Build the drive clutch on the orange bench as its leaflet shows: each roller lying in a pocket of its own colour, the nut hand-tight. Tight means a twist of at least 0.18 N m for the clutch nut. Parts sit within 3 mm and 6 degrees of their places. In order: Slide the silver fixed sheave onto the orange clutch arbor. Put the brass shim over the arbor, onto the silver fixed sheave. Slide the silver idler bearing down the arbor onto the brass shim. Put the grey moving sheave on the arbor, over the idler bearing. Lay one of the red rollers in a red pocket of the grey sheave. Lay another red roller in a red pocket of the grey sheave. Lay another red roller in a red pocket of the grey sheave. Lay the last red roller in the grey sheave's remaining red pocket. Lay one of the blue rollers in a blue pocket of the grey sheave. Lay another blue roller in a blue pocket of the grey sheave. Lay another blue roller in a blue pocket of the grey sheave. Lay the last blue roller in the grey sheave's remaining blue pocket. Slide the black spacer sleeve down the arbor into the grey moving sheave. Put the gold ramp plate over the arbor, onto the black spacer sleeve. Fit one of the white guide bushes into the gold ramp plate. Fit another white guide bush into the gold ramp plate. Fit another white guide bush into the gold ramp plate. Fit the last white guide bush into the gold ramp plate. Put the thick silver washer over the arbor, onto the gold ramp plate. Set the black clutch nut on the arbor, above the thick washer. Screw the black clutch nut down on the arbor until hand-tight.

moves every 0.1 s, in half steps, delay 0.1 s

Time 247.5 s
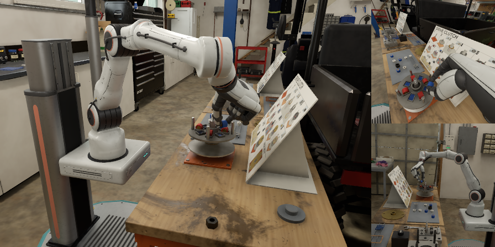C519 R528564452479587545588497547006t522547677i523585678m509564589r486561579l469559572e446510482

R500466500i499500499
R500482500
Ri500501500
Ri500498500m499498516r500496514l501496512
Rt500505499i501493499m500498512r500496511l501497510
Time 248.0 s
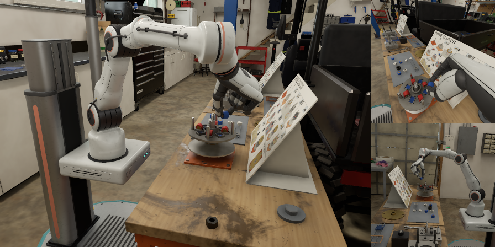C519 R528558452479586546588497547006t522547676i522586678m509563590r486561580l469559572e447510481

Rt500510498i501489497m500500505r500499504l501499504
Rt499497501i499503501m500500502r500500502l501500502
Rt499495502m500500503r500500503l500500503
Rm500500503r500500503l500499504
Rm500500503r500500503l500500502
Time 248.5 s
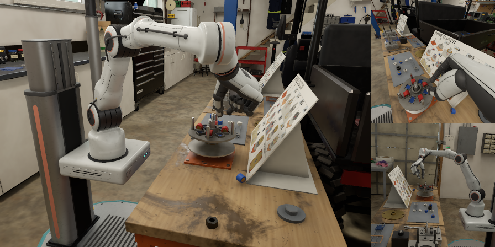C519 R528558452479586546588497547005t521547676i522585678m509562603r486557592l470556583e447510481

hold
hold
hold
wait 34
R499500494500508500500t501497500i500503500
R500502485502516499500t500494500i499506500
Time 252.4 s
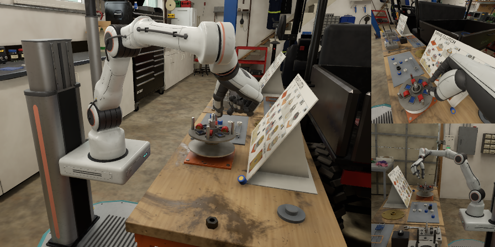C519 R528558452479586546588497547006t521546677i522586678m509561605r486557594l470556584e447510481

R500506476504524498500t500495500
R503510472504532498500
R503512468504536498500
R503512468504536498500i500501500
R503512468504536498500
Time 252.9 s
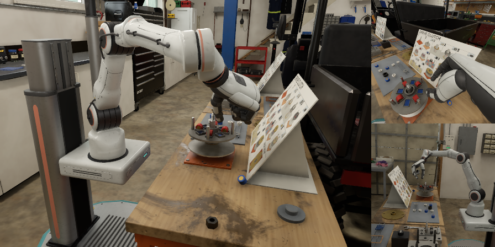C519 R530561445492584553597495522014t521541677i521591678m509562605r486557594l470556584e442508482

R504512470504536498500
R503512468502536499500
R503512468502536499500
R502510471502536499500
R502512471502536499500
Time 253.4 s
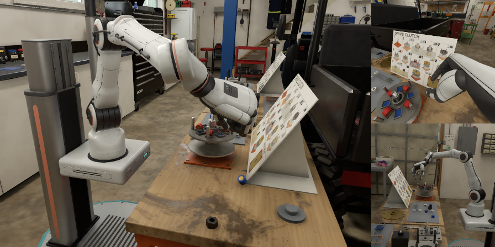C519 R533564436511582557599495489014t521541677i522592678m509562605r486557594l470556584e437505485

R504512471501538497500
R504512471503536497500
R501514473504536498500
R502518475502536499500
R503524483502536499500
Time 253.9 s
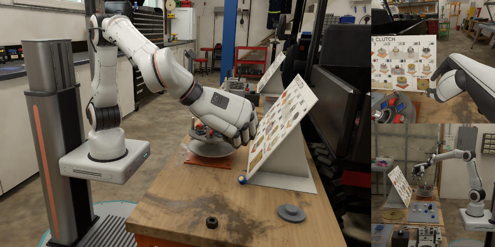C519 R535568428530579553590495457014t521541677i522592678m509562605r486557594l470556584e432502490

R502532490502536499500
R501538493503536501500
R502540495503536501500
R500542496502536499500
R499544498502534499500
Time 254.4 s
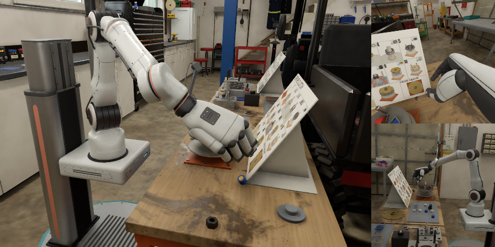C519 R537578425546577544571498430014t521541677i522592678m509562605r486557594l470556584e428499497

R500550500500526500500
R503556501500516500500
R505550502
R503536503
R501518502
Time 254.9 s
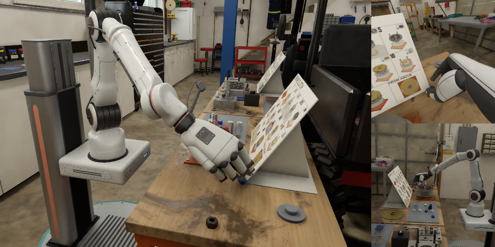C519 R539591424553576537559499419015t521541677i522592678m509562605r486557594l470556584e428499499

hold
hold
hold
R501502502
R500506500
R498510501501502502500
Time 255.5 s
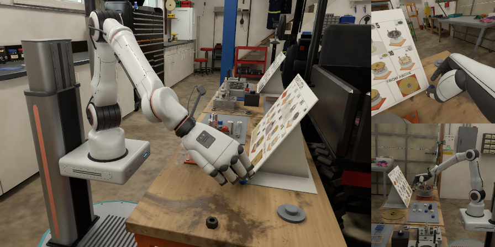C519 R539593424553576537559498419015t521541677i522592678m509562605r486557594l470556584e429499498

R498514501
R501514502
R500514500
R498512501
R498512501
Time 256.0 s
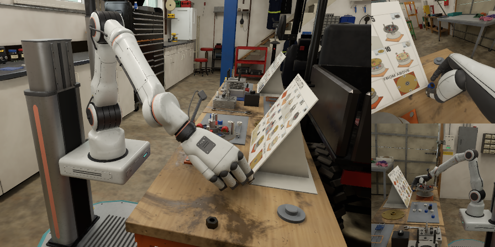C519 R539597424552577537558499419015t521541677i522592678m509562605r486557594l470556584e430500497

R498508501
R500506500
hold
hold
hold
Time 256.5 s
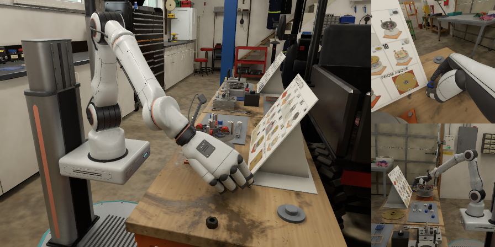C519 R539599424553577537558499419015t521541677i522592678m509562605r486557594l470556584e431500496

Rt500506500i500494500
hold
Rt500506500i500494500
Rt500502500
Rt501505498i501494498m500500499r500500499
Rt501509497i502490497m500500496r500500496l500500497
Rt501513496i502487496m500499495l501500496
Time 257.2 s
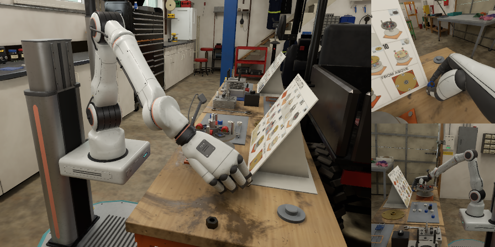C519 R539599424553577537558499419007t521546677i522586678m509561605r486557593l470556584e431500496

Rm500500495r500500496l501501496
Rm500500495r500500496l501501496
Rm500500495r500500496
Rm500500496r500501496l500501497
Rm500500496r500501496l500501497
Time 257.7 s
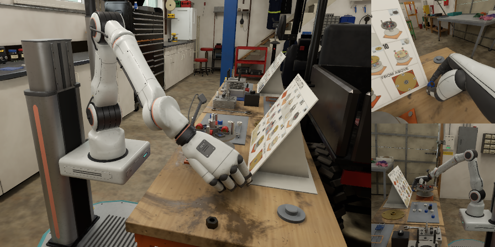C519 R539599424553577537558499419006t521546676i522585678m510562597r486557586l470557578e431500496

Rm500500496r500501496l500501497
Rm500500496r499501496l500501497
Rm500501496l500501497
R494488501
R486472498m499502498r500502498l500501499
